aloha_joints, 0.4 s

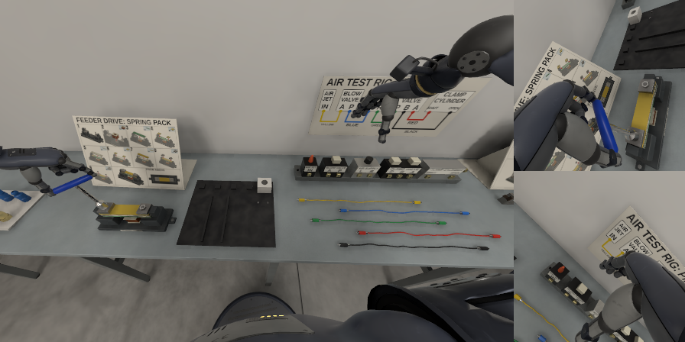R joints 3 111 11 117 95 -60 34, 468 -381 357, 0 0 -100, 100 0 0, 96, tips 15 -12 123, 21 106 124, 4 106 125, -13 107 122, -28 104 102. L joints 103 77 -104 78 127 -69 -64, 520 455 230, 1 -2 -100, -53 85 -2, 58, tips 16 3 125, 15 -96 126, 7 -45 63, -10 -43 56, -22 -42 51. Torso joints 767. Base. Camera 128 -14 620, 65 -12 -75, -18 -98 0
[1.794, 1.337, -1.817, 1.364, 2.214, -1.211, -1.113, 0.60, 0.016, 0.003, 0.125, 0.015, -0.096, 0.126, 0.007, -0.045, 0.063, -0.010, -0.043, 0.056, -0.022, -0.042, 0.051, 0.044, 1.943, 0.189, 2.049, 1.661, -1.044, 0.600, 1.00, 0.015, -0.012, 0.123, 0.021, 0.106, 0.124, 0.004, 0.106, 0.125, -0.013, 0.107, 0.122, -0.028, 0.104, 0.102, 0.767, 0.000, 0.000, 0.000]

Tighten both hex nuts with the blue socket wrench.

[1.839, 1.279, -1.893, 1.276, 2.296, -1.307, -1.288, 0.45, 0.015, -0.040, 0.122, 0.018, -0.052, 0.121, 0.007, -0.045, 0.063, -0.011, -0.042, 0.056, -0.021, -0.042, 0.051, 0.047, 1.943, 0.189, 2.049, 1.663, -1.047, 0.599, 1.00, 0.015, -0.012, 0.123, 0.021, 0.106, 0.124, 0.004, 0.106, 0.125, -0.013, 0.107, 0.122, -0.028, 0.104, 0.102, 0.766, 0.000, 0.000, 0.000]
